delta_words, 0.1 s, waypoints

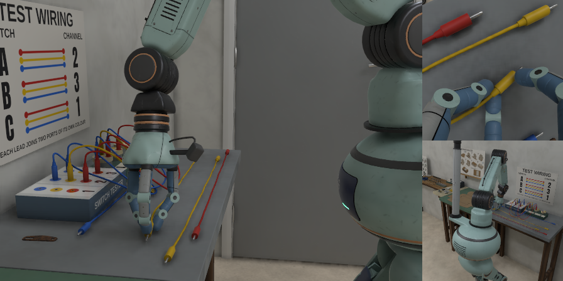R -100 288 675, 0 96 -27, -88 -13 -45, 18, tips 0 -8 148, 31 18 146, -6 4 146. Base. Camera 308, 0 22 98, 100 0 0

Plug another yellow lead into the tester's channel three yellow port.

R left 1 up 4 near 2 tipnear 13 tipleft 1 close 2t500500499i500500500m500499500 B500500500
